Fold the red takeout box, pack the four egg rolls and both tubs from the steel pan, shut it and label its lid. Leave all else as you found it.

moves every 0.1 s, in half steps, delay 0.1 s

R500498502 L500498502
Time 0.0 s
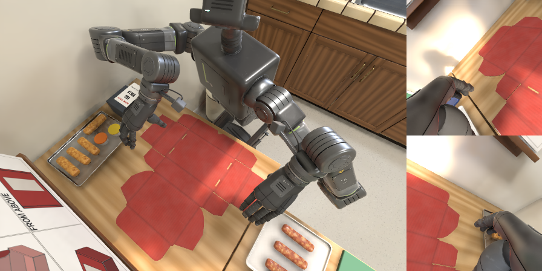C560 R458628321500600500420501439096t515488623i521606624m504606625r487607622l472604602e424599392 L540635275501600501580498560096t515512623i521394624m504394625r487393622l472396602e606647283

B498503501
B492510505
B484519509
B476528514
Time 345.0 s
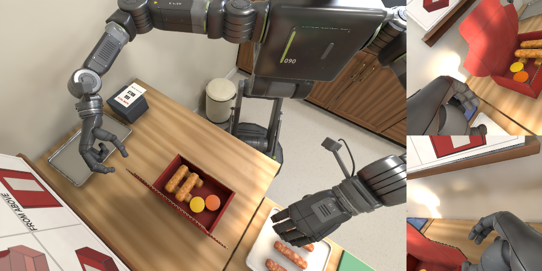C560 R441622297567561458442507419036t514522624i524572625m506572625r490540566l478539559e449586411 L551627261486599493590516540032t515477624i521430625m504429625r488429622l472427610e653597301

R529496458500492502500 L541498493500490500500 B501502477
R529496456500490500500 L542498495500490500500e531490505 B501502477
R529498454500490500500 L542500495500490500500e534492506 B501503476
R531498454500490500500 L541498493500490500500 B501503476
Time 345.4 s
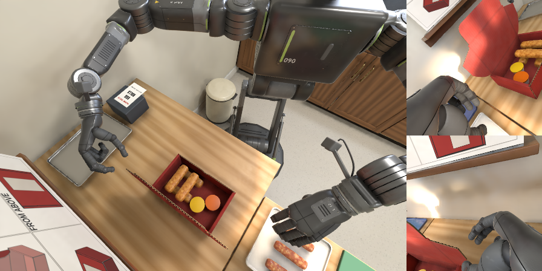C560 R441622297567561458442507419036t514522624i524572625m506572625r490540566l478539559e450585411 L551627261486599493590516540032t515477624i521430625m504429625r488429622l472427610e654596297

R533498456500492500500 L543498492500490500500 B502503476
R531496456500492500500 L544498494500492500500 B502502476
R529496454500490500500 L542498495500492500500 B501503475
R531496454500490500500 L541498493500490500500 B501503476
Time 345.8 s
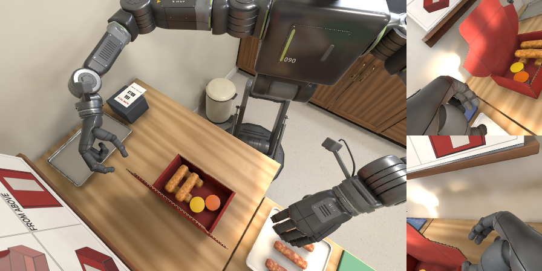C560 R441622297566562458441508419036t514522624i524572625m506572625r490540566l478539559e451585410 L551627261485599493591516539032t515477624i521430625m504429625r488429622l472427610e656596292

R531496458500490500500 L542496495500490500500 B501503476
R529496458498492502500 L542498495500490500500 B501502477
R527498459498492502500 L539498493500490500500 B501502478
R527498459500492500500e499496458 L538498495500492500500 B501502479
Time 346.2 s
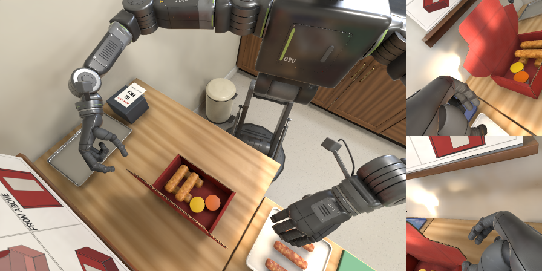C560 R441622298566562457441507419036t514522624i524572625m506572625r490540566l478539559e453586410 L551627261485599493590516540032t515477624i521430625m504429625r488429622l472427610e657596287

R526498461500492500500e499494460 L535498494500492500500 B501502479
R526494463500492500500 L535498494500492500500 B501502480
R523496468500492500500 L534498496500492500500 B501502481
R523496470500494500500 L530498497500494500500 B501502483
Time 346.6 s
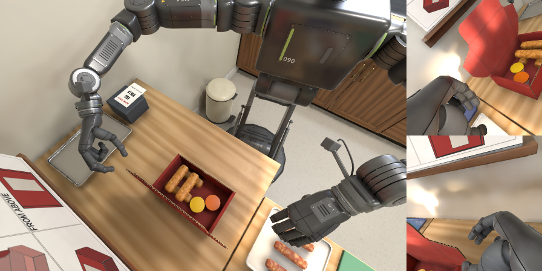C560 R440622298566562458442508419036t514522624i524572625m506572625r490540566l478539559e454585409 L551627261485599493590516540032t515477624i521430625m504429625r488429622l472427610e657597284

R520498472500494500500 L528498497500494500500 B501502485
R518496475500494500500 L524498496500494500500e521492504 B501502487
R516498477 L524498496 B501501488
R515498481498496500500 L520498497500496500500 B500501489
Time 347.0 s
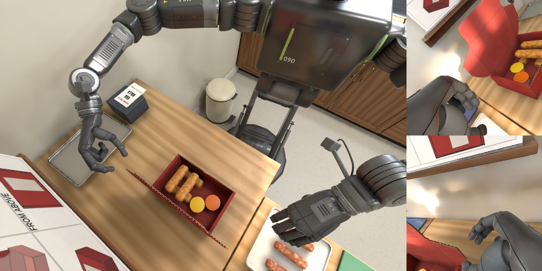C560 R441622298567561458441508419036t514522624i524572625m506572625r490540566l478539559e456585409 L551627261485599493591516539032t515477624i521430625m504429625r488429622l472427610e658596281

R512498486 L516498499 B500501491
R510496488500498500500 L514498500500498500500 B500501493
R510494490500498502500 L512498500500498500500 B500500495
R507496495 B500500497
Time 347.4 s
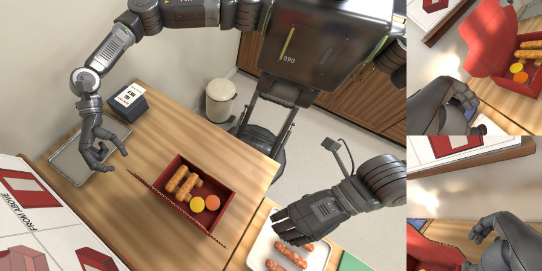C560 R440622298566561457441507419036t514522624i524572625m506572625r490540566l478539559e457586409 L551627261485599493591516539032t515477624i521430625m504429625r488429622l472427610e658596280

R504498499 L504498501
R502498500
hold
hold
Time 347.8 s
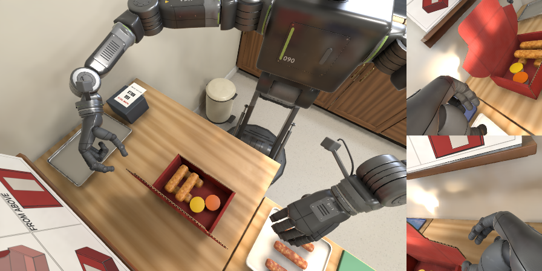C560 R440622298566562457441507419036t514522624i524572625m506572625r490540566l478539559e457586409 L551627261486599493591516539032t515477624i521430625m504429625r488429622l472427610e658596280

Ri500501501
Rt501497501i500505501m500502500r500500501
Rt500487502i499515502m500510501r500496509l501498505
Rt500477501i498522501m499520502r498509538l501498523
Rt500473499i498527498m498524501r497542554l498520545
Rt501478497i498519497m498522499r497561545l491555541
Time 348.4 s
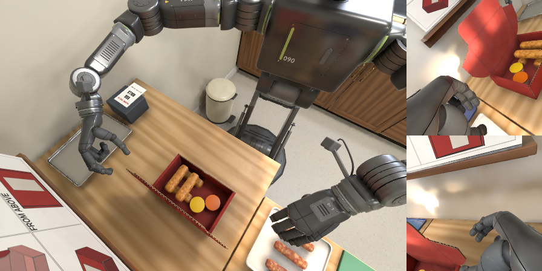C560 R440622298566562457441507419059t514510626i523586627m506582627r490537579l479536567e457586409 L551627261486599493591516539032t515477624i521430625m504429625r488429622l472427610e658596280

Rm498516498r499554519l492562521
Rr501527502l495541501
Ri500501500r500514497l501517494
Ri500501500m500501500l501508496
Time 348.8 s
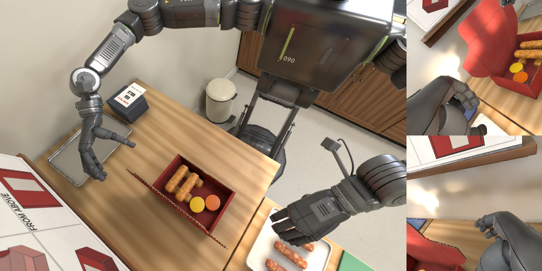C560 R440622298566562457441507419096t515489623i521605624m504605626r488599623l471596606e457586409 L551627261486599493591516539032t515477624i521430625m504429625r488429622l472427610e658596280

hold
hold
Rt500511502i500495502m500495500r500495500l500497501 L476494476524488512500t500504500i500496500m500496500r500496500l500496500
Rt500516502i500490502m500489500r500489500l500493504 L451488450548476522500
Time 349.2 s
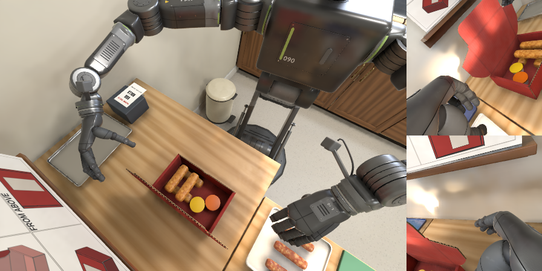C560 R440622298566562457441507419096t515488623i521606624m504606626r487606621l472604602e457586409 L550627261485599495590516540032t515477624i521430625m504429625r488429622l472427610e656596280

Rt500516501i500489501m500489500r500487500l500493504 L436490438559470526500r500497500
Rt500512500i500489500m500489500r500488500 L435490438559470526500t500501500
Rt499510500i500491499m500488500r500487500l500493503 L435492442559468526500
Rt499513500i500490500m500488500r500487500l500491503 L438490444558468529500
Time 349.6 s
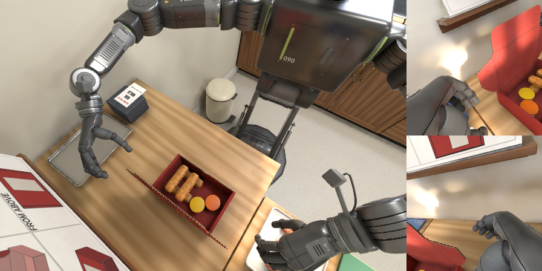C560 R440622298566562457441507420074t516505625i521593626m504594625r487593621l472597606e457586409 L537625251468591527579510561039t515481624i521426625m504426625r488425622l472423610e646600278

Rt500508500i500489500m500488500r500488500l500491502 L438490446558468529500
Rt500505500i500488500m500488500r500495500l500489501 L443494451553472525500
Rt500502500i500490500m500495500r500495500l500489500 L464496470533482517500
Rt500502500i500495500m500495500r500496500l500495500
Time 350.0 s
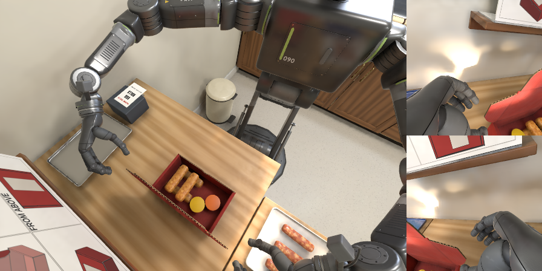C560 R440622298566562457441507420049t515516625i521580626m504579626r487579621l472585609e457586409 L523623241444565551563494578040t515481624i521426625m504425625r488425622l472423610e630604279

Rt500503500i500498500l500496500 L502496500
Rt500504499i500497499m500497499
Rt500501500i500499500m500499500
hold
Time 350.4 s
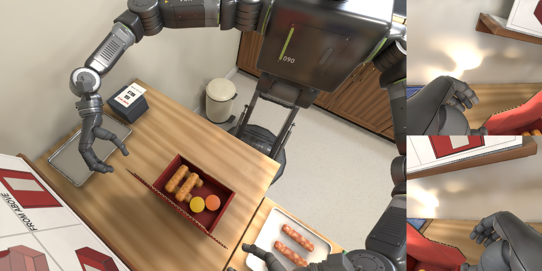C560 R441622298566562457441507419040t515519624i521574625m504574625r487575621l472578609e457586409 L521622239440561552560492579040t515481624i521426625m504425625r488425622l472423610e627605280

Rt500499500i500501500
R502498502
R502498502
hold
hold
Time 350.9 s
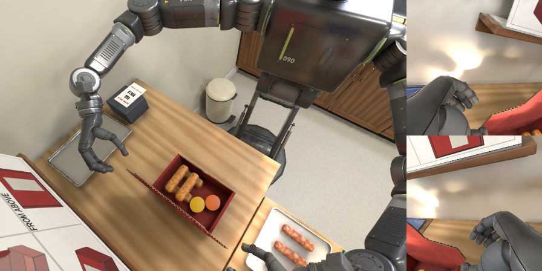C560 R440622298566562457441507420040t515519624i521574625m504574626r487575621l472577609e457586409 L521623239440561552560492579040t515481624i521426625m504425625r488425622l472423610e627605280

hold
R514504489502498500500 L492504514
R525510477504498497500 L480510524502498500500e494500501
R534514472 L472514527
R534512476 L472512523
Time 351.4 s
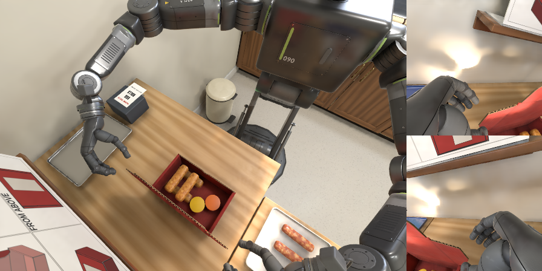C560 R443623296567562459442509419040t515519624i521574625m504574626r487575621l472577609e457586407 L518624242440561552560491579040t515481624i521426625m504425625r488425622l472423610e627605280

R537514477 L470514526
R533514478 L474512525
R522508486 L484506515
hold
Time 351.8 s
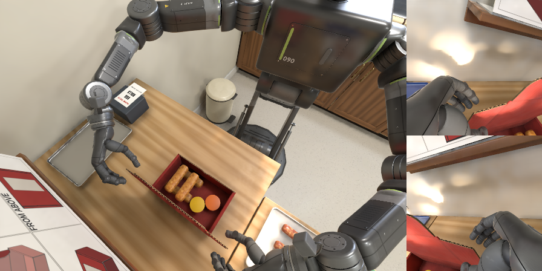C560 R450627290567561459442509419040t515519624i521574625m504574626r487575621l472577609e457587403 L511627247440561552560491580040t515481624i521426625m504425625r488425622l472423610e623606281

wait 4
R502496502 L504496501
hold
hold
L504498501
hold
R504496501t500503500i500498500m500497500r500497500l500497500 Lt500497500i500502500m500503500r500503500l500501500
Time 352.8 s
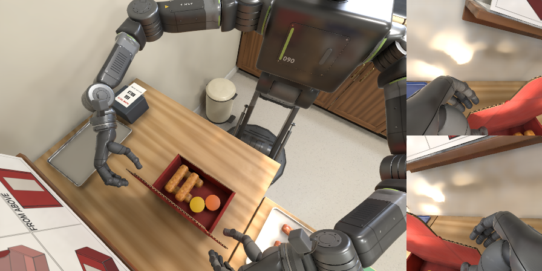C560 R450627290567561459442509419040t515519624i521574625m504574626r487575621l472577609e457587403 L511627247440561552560491580040t515481624i521426625m504425625r488425622l472423610e623606281

Rt500505500i500496500m500494500r500495500l500495500 Lt500495500i500504500m500505500r500505500l500504500
R507496503502500500500i500496500l501495500 L504496501502500498500t500495500m500505500r500505500
Rt500504500i500496500m500494500r500495500l501495500 Lt500496500i500504500m500505500r500505500l500504500
Rt500504500i500496500m500494500r500495500l500495500 Lt500496500i500504500m500505500r500505500l500504500
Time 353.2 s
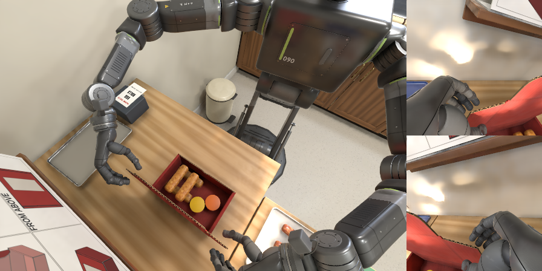C560 R450627290567562459442510419031t515524624i521570625m504569626r487570621l472572609e457587403 L511627247441561552560490580031t515476624i521430625m504430625r488430622l472427610e623606281

Ri500496500m500494500r500495500l500495500 Lt500496500i500504500m500505500r500505500l500504500
Rt500504500i500496500m500494499r500495500l500495500 Lt500496500i500504500m500505500r500505500l500505500
Rt500504500i500496500m500494499r500495500l500495500 Lt500496500i500504500m500505500r500505500l500505500
Rt500504500i500496500m500495500r500495500l500495500 Lt500496500i500504500m500506500r500505500l500506500
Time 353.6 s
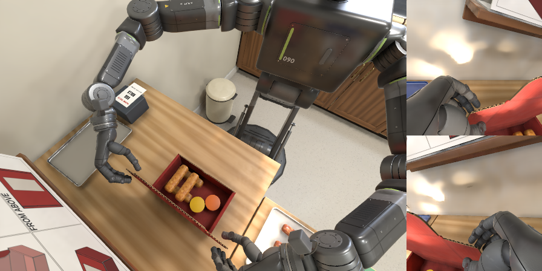C560 R450627290567562459442510419020t515528624i521565625m504560625r487563621l472565609e457587404 L511627247441561552560490580020t515471624i521435625m504437626r488437622l472433610e623606281

Rt500504500i500496500m500496500r500495500l500495500 Lt500496500i500504500m500506500r500505500l500506500
Rt500504500i500496500m500496500r500495500l500495500 Lt500496500i500504500m500506500r500505500l500506500
Rt500504500i500496500m500495500r500495500l500495500 Lt499496500i500504500m500506500r500505500l500506500
R505496503500508500500t500504500i500496500m500495500r500495500l500495500 L505498503500494500500t499496500i500504500m500506500r500505500l500506500
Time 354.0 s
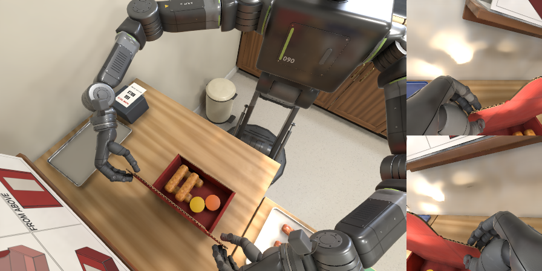C560 R450627290567562459442510419011t515532624i521560625m504556625r487558622l472560609e457587404 L511627247441561552560490580010t516467624i521440625m504444626r488442622l472439610e623606281

R510496508500524500500t500504500i500496500m500495500r500495500l500494500 L508498509500478500500t500496500i500505500m500505499r500505500l500506500
R513496514500534500500t500504500i500495500r500495500e498460533 L511498514500466500500t500495500i500505500r500505500l500505499
R515496514500532500500t499500500i500495500m501500500r500499500e500450524 L511496516500466502500t500500499i500505500m500501500r500501500e521494494
R514498510500530500500i500495500 L509498515500470502500i500505500r500500499e522494496
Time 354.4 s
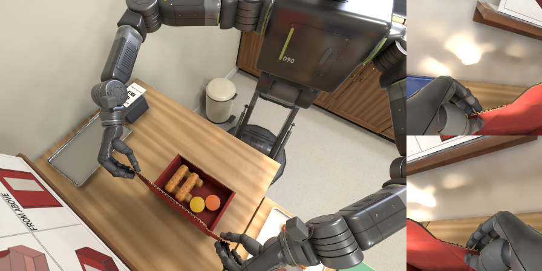C560 R451627291559562448429510430004t515535625i521555625m504552626r487554622l472554609e457582408 L512627248433561542545490588003t515465625i521445625m504448626r487446623l472446609e628605280

R511500506500528500500t500504499i500499500m500498499r501498499l501497500 L506500513500474502500t502490498i499503499m500503499r501503498l500504500
R513500506500522498500t502517495i500495497m500495498r501497499l501496500 L504498511500478500500t503477493i499508496m501506497r501504498
R513498506500520498500t504528488i499489494m500492496r501495498 L504498510502480500500t505467486i499512493m501509495r501505498
R513498506500520498500t505532485i499487493m501489495r501494497 L504498511502480500500t505468484i499512493m501510494r501506497
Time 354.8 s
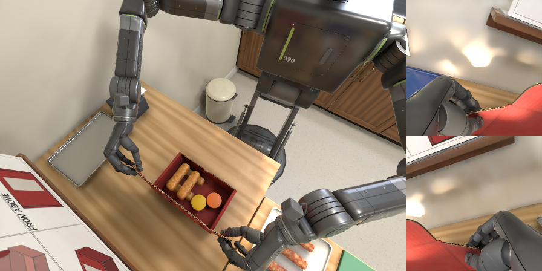C560 R453627293549561438418510444000t514537624i521551624m504552626r488555622l473550609e458571410 L513627250426561529529490595000t514462624i521449624m504447626r488445622l472450609e632605279

R516498507500524500500t504530486m501488494r501493497 L503500516502476500500t505469485i499513494m501512494
R520498509502534500500t504529486 L502500522502466500500
R524498510500540500500r500495498 L502500526502460502500m500512494
R526498508500542498500 L501498528500460502500r500505498
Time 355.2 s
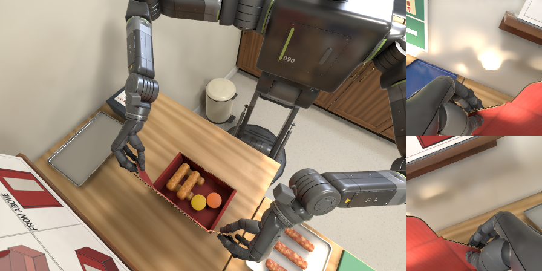C560 R455627294536562430408510462000t515539624i520551624m506552626r488553622l473549609e458576413 L513627252422561513508490599000t516461624i526450624m506448626r488446621l472451609e631608280

R533498504500542498500 L494498534500460502500e455514510
R544500498500542498500 L485498543502460500500e439510513
R551500491498536500500 L476498547502464500500i493514493e430508518
R553500481500530500500e505508426 L467500546500470500500i492515492e425510523
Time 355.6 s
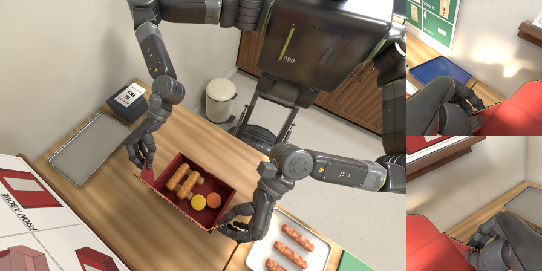C560 R461627295513561422401510491000t516539624i521552624m506551625r488550620l473549609e457579409 L512627258421561489479490597000t516461624i527449624m504449625r488449620l472451609e623611282

R545500478500520498500i499485493e508512438 L468500536500482500500e440504518
R534500484t503529485i499485493m499490495e504512467 L478504526502494500500
Re502506487 Lt503470485i497518492m501511495
hold
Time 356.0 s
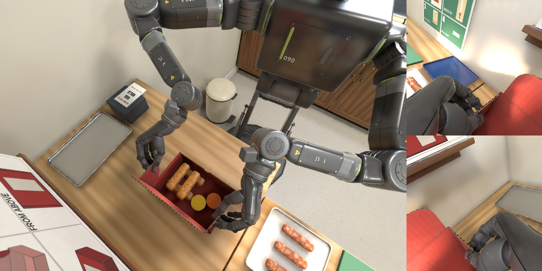C560 R465626294501561421401509506000t516540623i518555625m504554626r488549620l473549609e458581399 L509627261424561477464491593000t517459624i524445626m503447626r488450620l472451609e613612285

R519504491 L487502517
hold
hold
Rt503522490i502485494m501490495 Lt503477489i503517493m503511495
Rt501509497i501494498m501496498 Lt501491497i501506498m501504499
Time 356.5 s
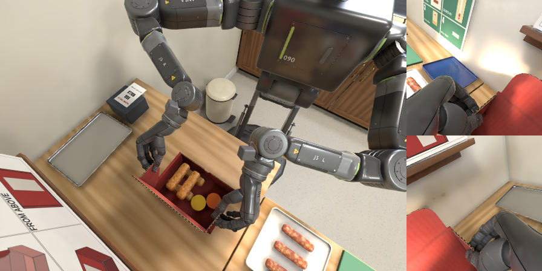C560 R465626294500560420401508506000t516541623i518555625m503554626r488549620l473549609e458581398 L509626261424561476465492593000t515459623i517444625m501446626r488450620l472451609e612612285

Rt500499500i499500500m500501500 Lt500501500i499500500m499500500
Rt499499500i499501500m500501500r500502500l500502500 Lt499501500i497499500m499499500r500498500l500498500
Rt499498500i499500500m500501500r500503500l500503500 Lt499502499i499500499m500499499r500497500l500497500
R507504495t499499499i500500499m500502499r500504500l500504500 L497506505504504501500t499501499i499500499m500498499r500496500l500496500
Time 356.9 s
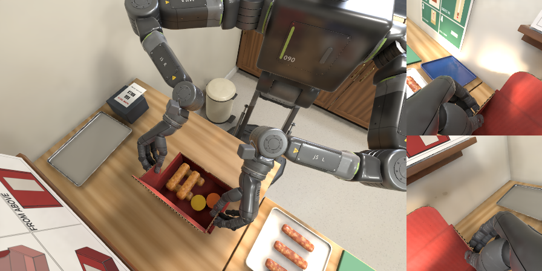C560 R467626293502560420401509504005t517538624i517559625m503557626r488549620l473550609e458581398 L508626262423560478466491594004t516461624i517440626m501444627r488450620l473450609e612612286

Rt499496499i500503499m500505499r500507501l500505500 Lt499504500i500498499m500495499r500493501l500495500
Rt499489500i501511499m500513499r500511501l499515500 Lt499512500i501492499m500491499r499488501l499486500
Rt499481501i502517500m501516500r500516501l499518500 Lt499517501i501486499m501488500r499484502l499484501
Rt499486501i503519500l500520500 Lt500515501i504483499m502492500l500482500
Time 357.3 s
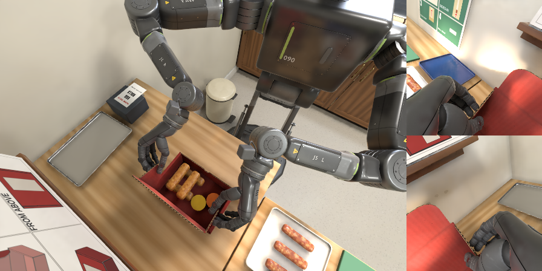C560 R467627292504560420401510503020t515530623i518566624m503565625r488559621l472561609e458581398 L507627263423560480468490594018t515468624i517433625m501437625r487440620l472440609e612612286

Ri504514500r500511501l500512500 Li504487499m502490500r500489501l500488500
Ri503504500r500508501 Li504497500m502492499r501493500l501492500
Ri501495501r500507501l500502500 Li501504501m502494500
Ri500492501r500504500 Li500506501m502497500
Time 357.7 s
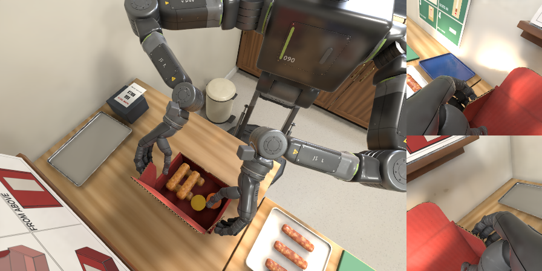C560 R467627292504561421401510503044t515519624i521582625m504575625r488573622l472576609e458581398 L507627263423560480468489594043t515480625i521419624m503425625r487427622l472425609e612612286

Rr500501500
Rr500499500 Li500504500m500502500
R502498502i499497500m500499500 L504498501m499503500
R501496516502494500500 L520496501502508498500i500504500
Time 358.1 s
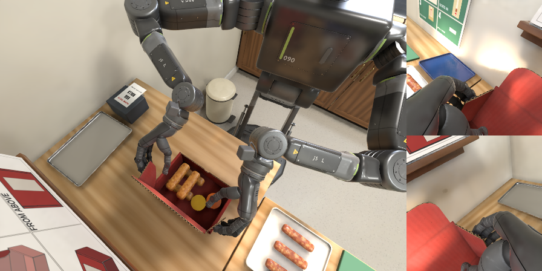C560 R467627292504561421401510503042t515519624i521576626m504575625r488576622l472577610e458581398 L507627263423561480468489594042t515481625i521424626m505423625r488425621l473423610e612612286

R496494535504486497500 L543492503504520497500
R485490555504468497500i500498499 L563486499504538499500i500503500
R477486565502450500500 L570484494502554500500i500501500
R468488550500446500500i501500500 L555490480502554500500i500499500e608478481
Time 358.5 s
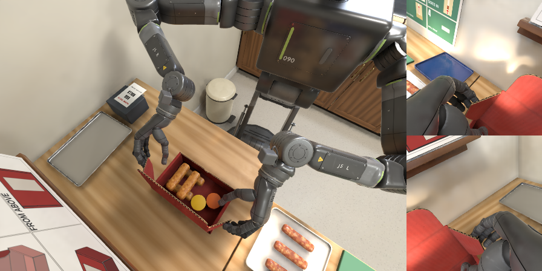C560 R464626302522563425402512482040t515519624i521573625m504574626r488575622l472577610e457581417 L518626263422562501492488599039t515481625i521427626m504425625r488425621l473423610e630612282

R462494525500450498500i500501500e507492566 L533500468502548500500e551484491
R455500508501454496500e505484530 L516506455502544502500e547474492
R457500497500462498500e501484506 L510506454502538502500e533472492
R462502492500470500500e498490490 L509504458502530502500e517478495
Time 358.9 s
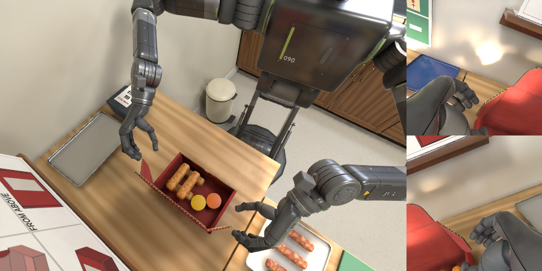C560 R457626306546562436414514451040t515519624i521574625m504574626r488575622l472577610e458579425 L523626256426562527523486596040t515481625i521426626m504425625r488425621l473423610e642607280

R466504490502474500500e497500480 L506506464502526500500e499484496
R466504490502476500500e494510477 L506504464500524500500
R466506490500474500500e495524470 L504504465500526500500e494494501
R460506482500468498500 L498508456502530500500
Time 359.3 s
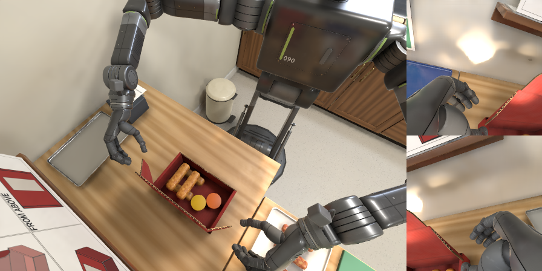C560 R450627304556562445423515438040t515519624i521574625m504574626r488575622l472577610e458580422 L524628250432561539539485591040t515481625i521426626m504425625r488425621l473423610e642604279

R457506475502460498500 L491508447502536500500
R465504461500464498500 L478506453502534502500
R487502446498478498500 L456504471500520502500
R503498445 L449500487
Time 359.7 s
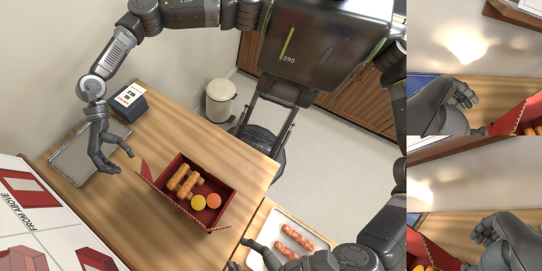C560 R442629296570560462442517420040t515519624i521574625m504574626r488575622l472577610e457587404 L518630240443560556560484579040t515481625i521426626m504425625r488425621l473423610e624604280

R507496468 L471496497498502500500
hold
hold
L504498501
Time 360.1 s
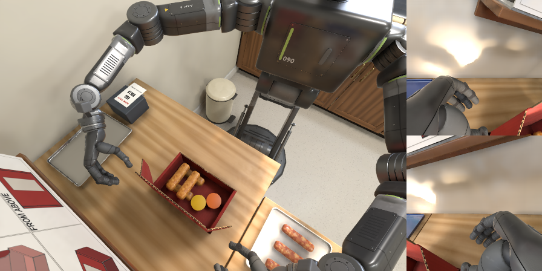C560 R442629291570561462442516420040t515519624i521574625m504574626r488575622l472577610e458588400 L514629240443560556561484578040t515481625i521426626m504425625r488425621l473423610e619603281

hold
hold
R502500500 L500500500
hold
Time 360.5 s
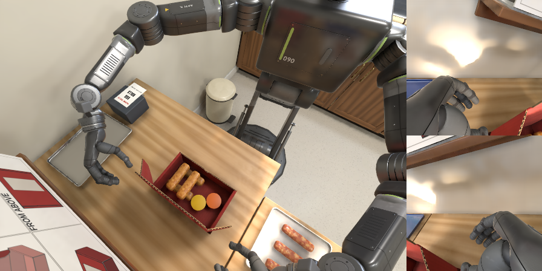C560 R442629291570561462442516420040t515519624i521574625m504574626r488575622l472577610e458588399 L514630240443560556560484578040t515481625i521426626m504425625r488425621l473423610e618604281

hold
hold
R523496506498500502500 L502498522498498500500
R544498509 L500498545
